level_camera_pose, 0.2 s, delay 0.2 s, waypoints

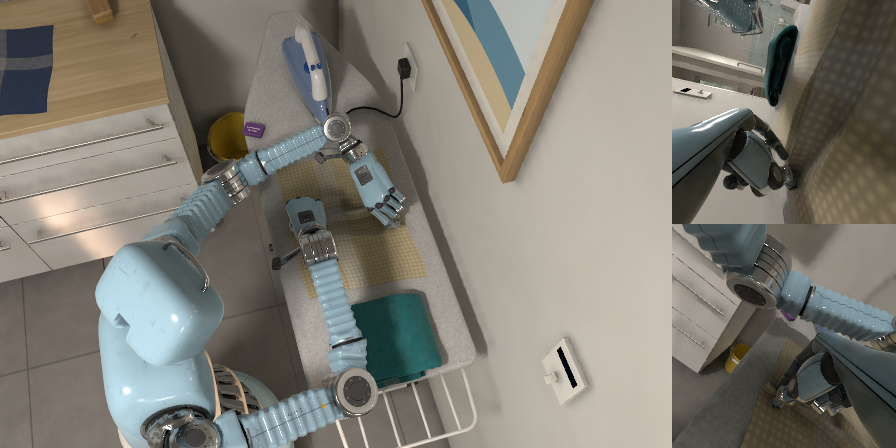R -102 1441 731, 0 100 0, -25 0 97, 0, tips 16 76 127, 18 91 126, 7 72 70, -9 65 58, -22 62 51. L 123 1443 772, 56 82 12, -25 3 97, 10, tips 17 -67 124, 16 -117 127, 7 -69 81, -9 -63 71, -20 -60 63. Camera 2337, -1 89 45, 100 1 0
R474860433500600500475500597000t500500500i500500500m500500500r500500500l500500500 L531861443556582512475503597010t500500500i500500500m500500500r500500500l500500500

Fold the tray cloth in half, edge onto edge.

R475861433500600500475500597000t502517493i504483493m500499498l501500501 L531862444556582513475502597008t499504503i501505501m499499500l501500500
